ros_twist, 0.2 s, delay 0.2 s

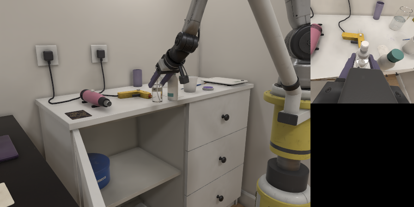R 446 149 437, 76 -13 -64, -16 -99 0, 41. Camera -240 711 583, 75 -61 -24, -63 -78 -1

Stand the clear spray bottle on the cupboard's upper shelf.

twist: {linear: {x: -0.004, y: 0.006, z: 0.060}, angular: {x: 0.00, y: 0.00, z: 0.42}}
gripper: {position: 0.001}
